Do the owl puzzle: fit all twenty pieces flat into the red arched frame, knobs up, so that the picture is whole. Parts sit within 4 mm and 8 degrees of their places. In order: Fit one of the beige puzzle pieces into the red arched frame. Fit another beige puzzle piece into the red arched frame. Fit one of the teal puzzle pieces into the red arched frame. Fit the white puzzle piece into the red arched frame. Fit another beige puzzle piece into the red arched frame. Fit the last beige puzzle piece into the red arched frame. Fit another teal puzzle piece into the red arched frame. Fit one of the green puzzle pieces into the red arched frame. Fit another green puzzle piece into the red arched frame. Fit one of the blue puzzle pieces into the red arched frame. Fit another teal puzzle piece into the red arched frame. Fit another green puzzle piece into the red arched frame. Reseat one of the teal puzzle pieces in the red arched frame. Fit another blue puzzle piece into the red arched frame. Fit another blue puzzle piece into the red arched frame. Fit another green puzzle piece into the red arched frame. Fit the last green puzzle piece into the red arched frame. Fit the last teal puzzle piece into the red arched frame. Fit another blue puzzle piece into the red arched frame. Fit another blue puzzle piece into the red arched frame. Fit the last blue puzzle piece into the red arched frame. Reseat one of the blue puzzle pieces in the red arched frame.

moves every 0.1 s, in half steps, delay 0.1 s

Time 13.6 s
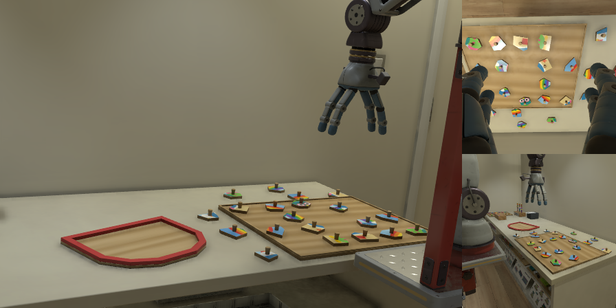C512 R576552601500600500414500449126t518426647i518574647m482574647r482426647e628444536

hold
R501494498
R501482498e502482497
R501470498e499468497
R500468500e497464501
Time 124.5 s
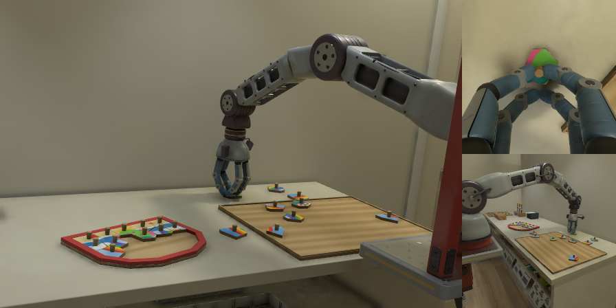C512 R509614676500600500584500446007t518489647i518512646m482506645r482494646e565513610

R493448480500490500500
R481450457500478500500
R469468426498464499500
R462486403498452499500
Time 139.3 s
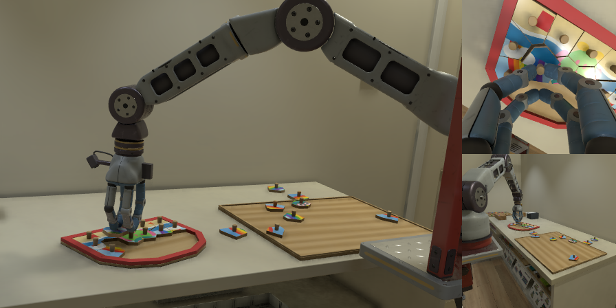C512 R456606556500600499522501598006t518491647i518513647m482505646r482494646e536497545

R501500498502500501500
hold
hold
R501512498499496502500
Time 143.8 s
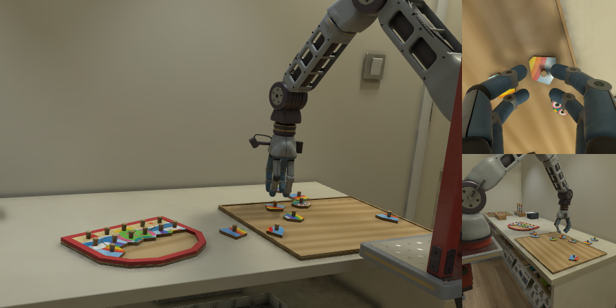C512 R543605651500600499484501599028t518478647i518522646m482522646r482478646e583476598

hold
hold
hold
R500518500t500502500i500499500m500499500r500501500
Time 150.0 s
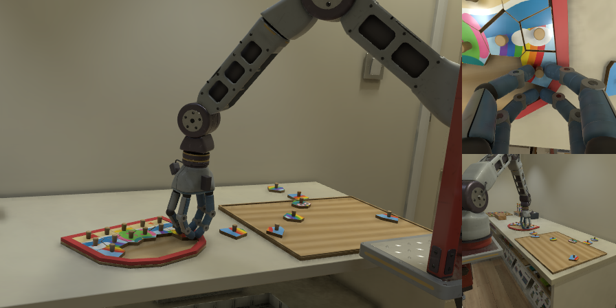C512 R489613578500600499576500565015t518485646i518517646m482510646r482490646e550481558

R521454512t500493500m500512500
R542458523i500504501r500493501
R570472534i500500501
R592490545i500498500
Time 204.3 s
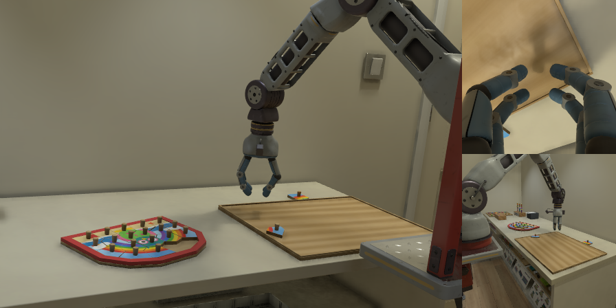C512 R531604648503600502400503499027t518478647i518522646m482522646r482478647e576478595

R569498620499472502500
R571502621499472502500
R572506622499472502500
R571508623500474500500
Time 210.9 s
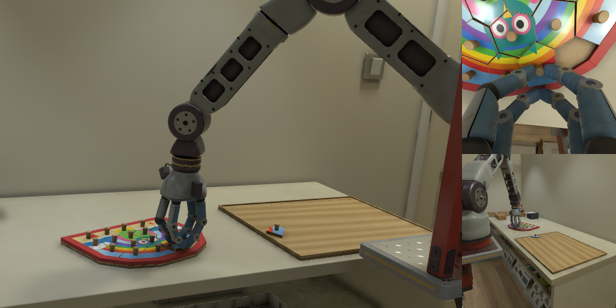C512 R485612556499600500577500564006t518490646i518513646m482507646r482496646e548479546

R500506500
hold
hold
R500506500t500504498i500492497m500492497r500508496
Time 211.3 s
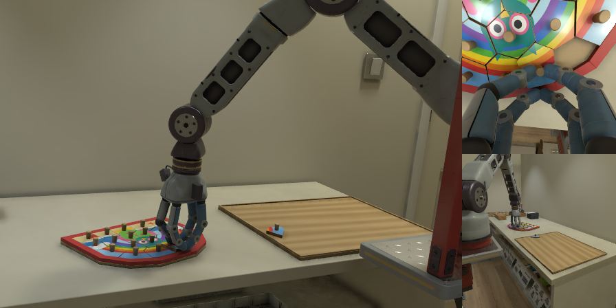C512 R485613556499600500577500564006t518491645i518513646m482507646r482496646e547479546

R499508502t500501500i500499500m500499500r500501500
Rt500499500i500501500m500501500r500499500
Rt500498501
Rt500497501m500501499r500499499
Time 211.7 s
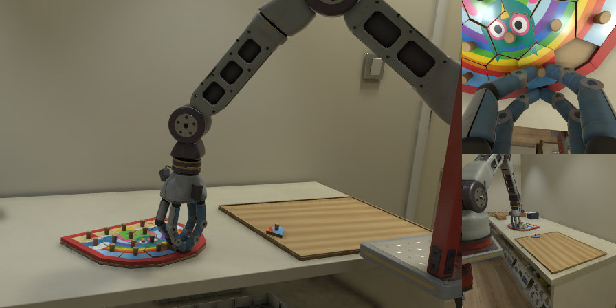C512 R485613556499600501577500564008t518491644i518516647m482508647r482494647e547480546

R502502501t500496501i500500499
R500488500t500492502i500503500m500504500r500496500
R502470501t501487502i500508500m500510501r500489501
R516454512t501488501i500509500m500512500r500485500
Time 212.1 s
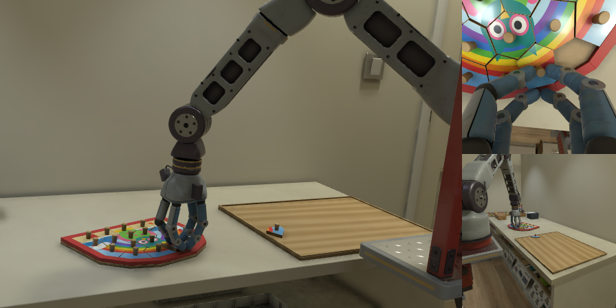C512 R485611556499600501577500564015t518486646i518517646m482511646r482492646e549478546

R538452527t500494500i500506500m500510500r500488500
R560468544t500499500i500502500
R577486559i500499500
R590496567i500498500
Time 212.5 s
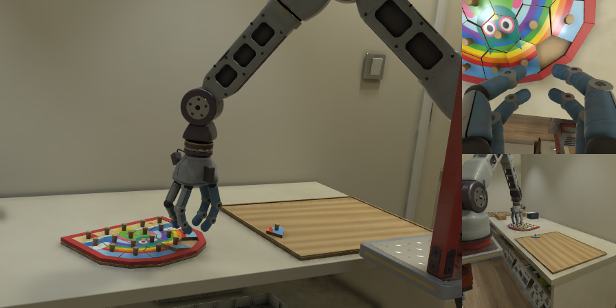C512 R494604563499600500577500564030t518478646i518524646m482522646r482479646e557469550

R597498569499502497500
R599502568
R599504568
R602506572
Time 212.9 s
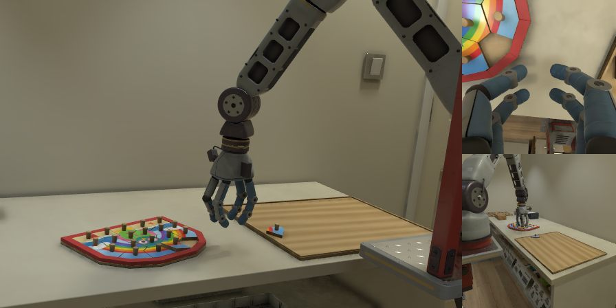C512 R515604577500600500577500563028t518478646i518522646m482522646r482479646e567463558

R602508574
R591508570
R576506561
R555504544
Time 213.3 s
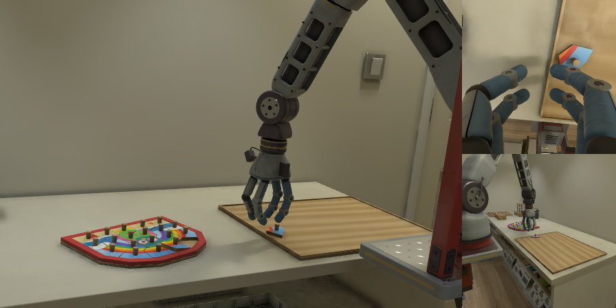C512 R535605591500600500577500563028t518478646i518522646m482522646r482479646e576461568

R537504529
R518502513
hold
R500500500500500500500
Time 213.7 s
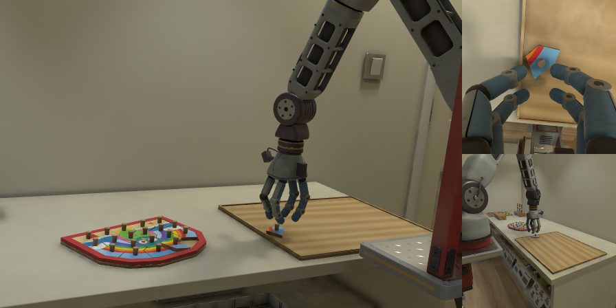C512 R541606597500600500577500563028t518478646i518522646m482522646r482479646e578460570

hold
hold
R501516503t500501500i500499500m500499500r500501500
R503530502t500504500i500495500m500496500r500504500
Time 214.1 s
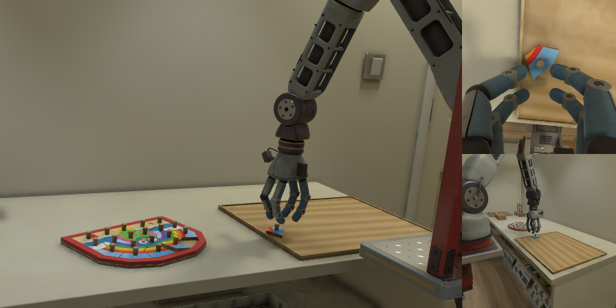C512 R541606597500600500577500563028t518478646i518522646m482522646r482479646e577461571

R504534500t500504500
R504526498t500504500i500495500m500496500r500504500
R502518501t500504500i500495500m500496500r500504500
R500510500t500504500i500495500m500496500r500504500
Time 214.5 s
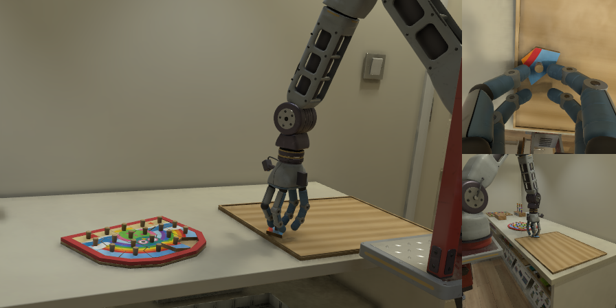C512 R542612597500600500577500563018t518483646i518517646m482518646r482483646e574464574

Rt500504500i500495500m500496500r500504500
Rt500504500i500495500m500496500r500505500
Rt500504500i500495500m500496500
Rt500499500i500499500m500496500r500505500
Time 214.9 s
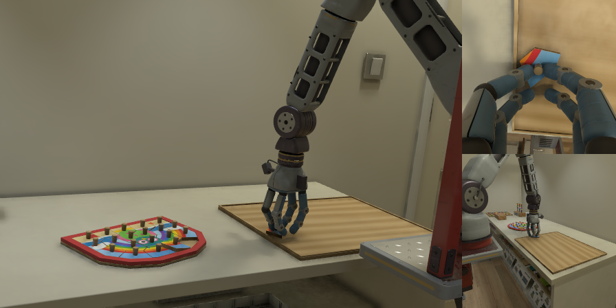C512 R542613597500600500577500563009t518487647i518512647m482514646r482487646e574465574

Rt500499500m500496500r500505500
Ri500500499m500496500r500505500
Rm500495500r500505500
R500498500m500495500r500504500
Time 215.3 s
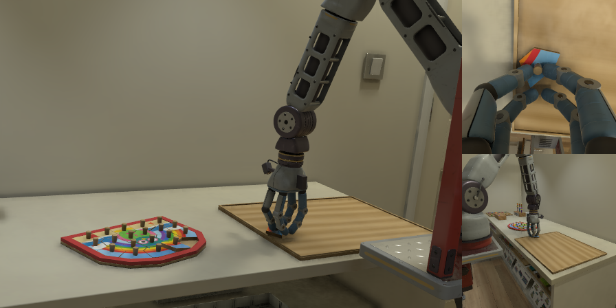C512 R542613597500600500577500563010t518486647i518512647m482509646r482493647e574465574

R499484502t500501500m500498500r500501500
R496466500t500505498i500493498m500494497r500506497
R479458488500502500500t500509496i500487495m500489494r500512494
R460462474t500510496i500486494m500488493r500513493
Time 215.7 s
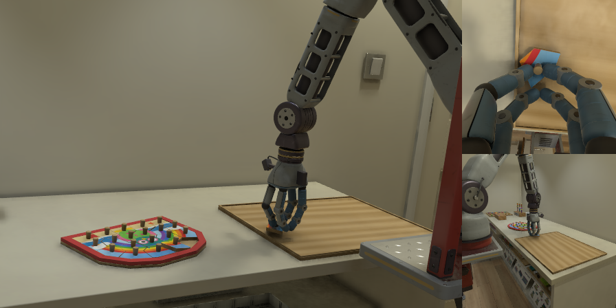C512 R541608597500600500577500563008t518487646i518511646m482507646r482494647e576461571

R438478459500504500500r500513494
R420494446500504500500m500488495
R400502437500506500500m500488495r500513494
R392502432498506499500i500487495
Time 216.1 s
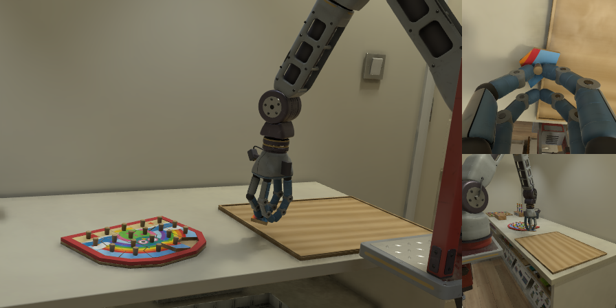C512 R527605587500600500579500561006t518488646i518510646m482506646r482495646e570463563

R385502427500506500500m500487494
R385504427499506502500t500510496i500486494m500486493r500514493
R394506435499504502500
R412508448499504502500
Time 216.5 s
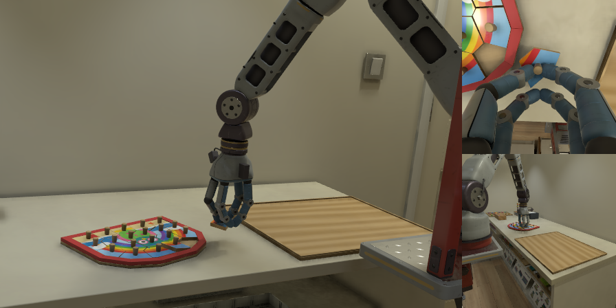C512 R503605573500600500582500558006t518488646i518510646m482506646r482495646e558470554

R437508461499504502500
R461506472
R481504484
hold
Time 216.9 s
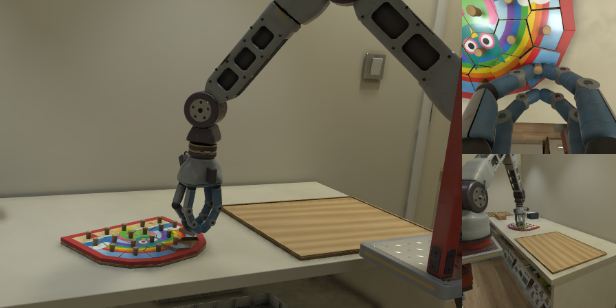C512 R491607565500600500583500556005t518488646i518510646m482506646r482495646e553474551

hold
hold
R504510500500502500500
R508522498500504500500
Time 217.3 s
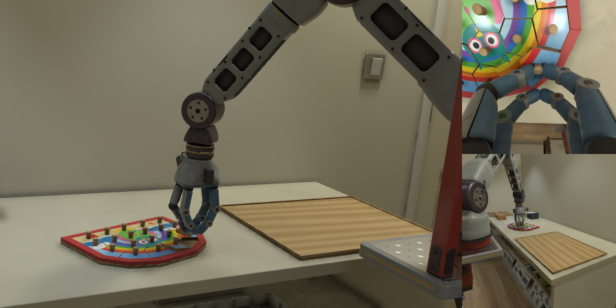C512 R491607565500600500583500556005t518488646i518510646m482506646r482495646e553474551

R508526498
R503520499
R500516500
R500514500
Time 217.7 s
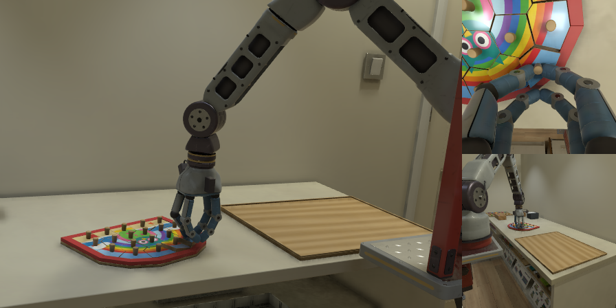C512 R492612565500600499584500555005t518488646i518510646m482506646r482495646e551477551

R501510503
R501506505i500491496
Rt500503499i500495498m500490496r500510495
Rt500499502i500502503m500499501r500501501
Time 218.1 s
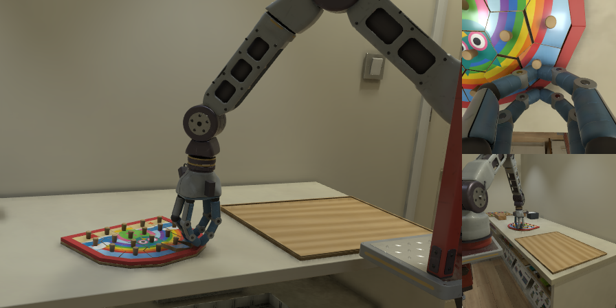C512 R493613565500600499584500555000t518492645i518504644m482506646r482495646e550477551

R499502502t500501502i500503503m500498501
Ri500505502
Rt500504500
Rt501502499i500497499m500495498r500506498
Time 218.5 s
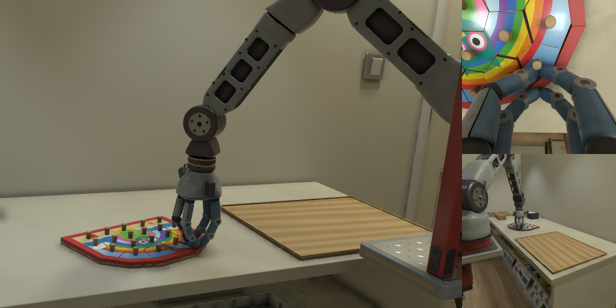C512 R493613565500600500584500555000t518492647i518509646m482507648r482494648e550477551

R501488503t501499499i500498499m500498498r500503498
R501472503t501492500i500505500m500506499r500494499
R500466504500498500500t500487500i500513500m500513499r500486499
R496474507500492500500t500487501i500514501m500514500r500484500
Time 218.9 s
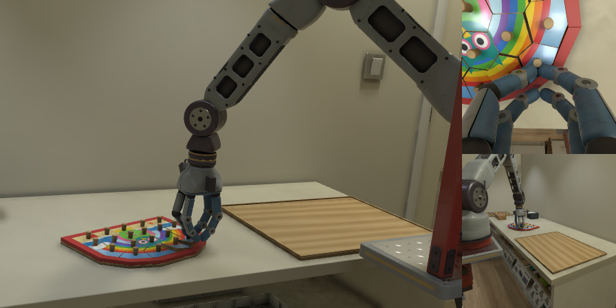C512 R493609565500600500583501555010t519486647i518512646m482511647r482490647e553475551

R496484507500490500500t500492500r500488500
R496488507500492500500
R499492506500494500500
hold
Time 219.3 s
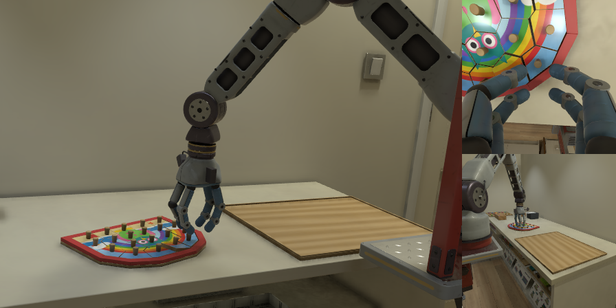C512 R492606567500600500580501560027t519478647i518521647m482522647r482478647e554474552

R500498500
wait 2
R503488511
R506470525
R510450543
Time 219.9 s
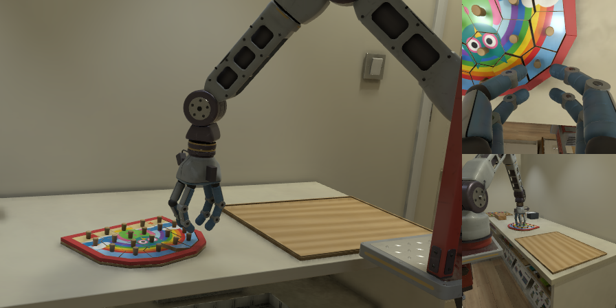C512 R492604568500600500580501560027t519478647i518521647m482522647r482478647e555472553

R514438555
R519422567
R521410571
R520412568
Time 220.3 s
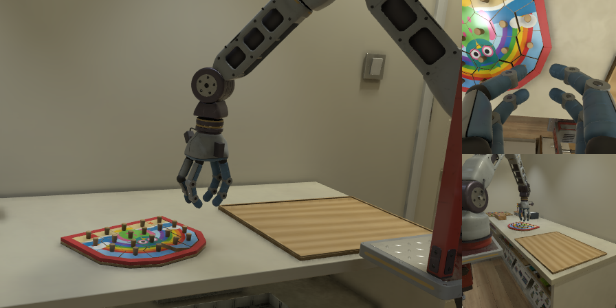C512 R496590580499600499580501560027t519478647i518521647m482522647r482478647e565465557

R517424561
R513444549501500498500
R507460535
R503480518
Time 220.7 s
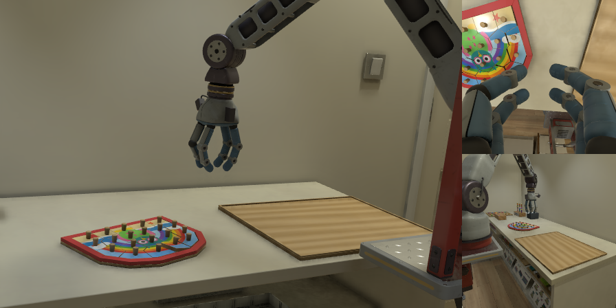C512 R499576591499600500580501560027t519478647i518521647m482522647r482478647e570461559

hold
R499498502
hold
hold
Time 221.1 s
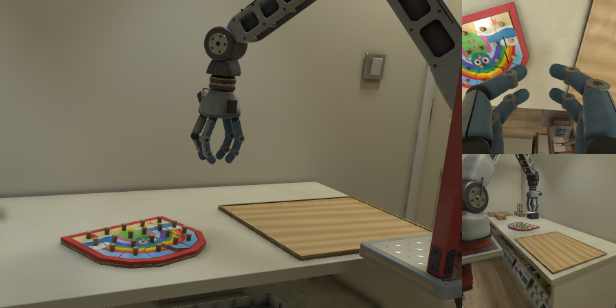C512 R499573594500600500580500560027t519478647i518521647m482522647r482478647e571460560

R496504486
R489508471497502501500
R482520448495504504500
R477534433494504506500
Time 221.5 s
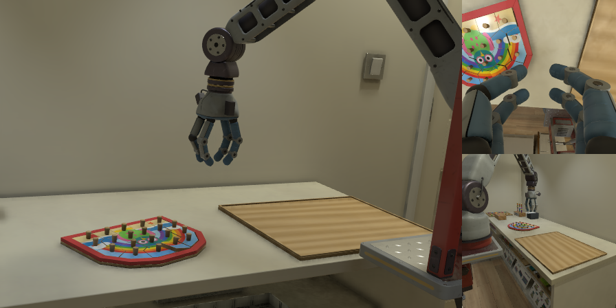C512 R497575588499600498581502559027t519478647i518521647m482522647r482478647e570461558

R475552420492504505500
R472568418491506507500
R471576420490506508500
R474578426490506508500
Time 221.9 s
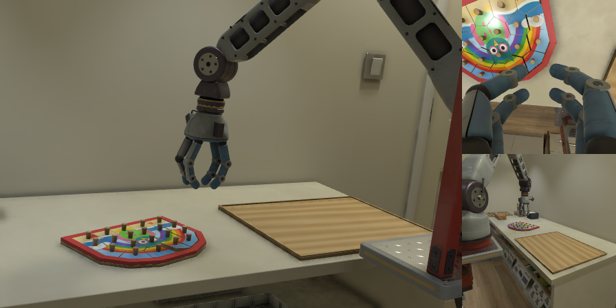C512 R491588571494600493582509556027t519478647i518521647m482522647r482478647e563465554

R477574437491506507500
R480568447492506505500
R484554460492504505500
R488538472
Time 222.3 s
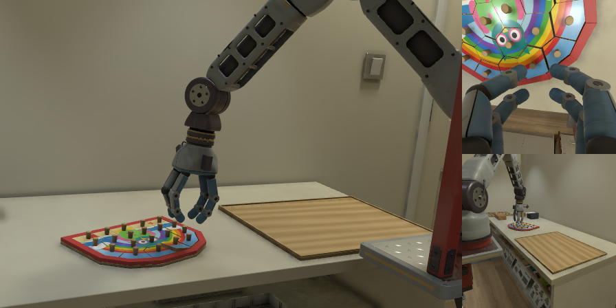C512 R487601560491599488584514552027t519478647i518521647m482522647r482478647e557470552

R493518484
hold
R500500500
hold
Rt500501500i500499500m500499500r500501500
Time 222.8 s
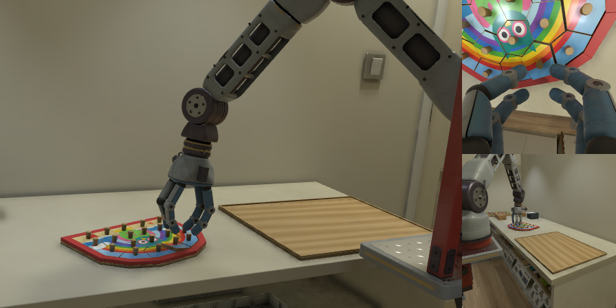C512 R486605558490599487584516552027t519478647i518521647m482522647r482478647e554473551

R498512499498500499500t500504500i500495500m500495500r500504500
R498528496t500505500m500494500r500505500
R497534494498500499500t500505500i500495500m500494500r500505500
R498526492498500499500t500505500i500494500m500494500r500505500
